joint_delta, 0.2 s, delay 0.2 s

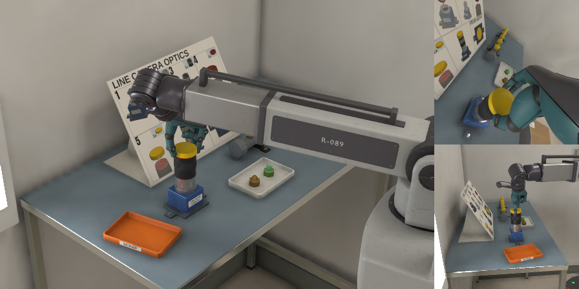R joints -9 93 150 -34 -110 113, 645 -11 175, 0 0 -100, -36 -93 0, 51, tips 15 13 122, 24 79 123, 6 79 123, -8 29 65, -17 31 57. Torso joints 697. Camera -174 1270 1079, 43 -75 -51, -87 -50 1

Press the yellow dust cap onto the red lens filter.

R500493500502506503485t502530492i498483498m500484496r499500499l501500501
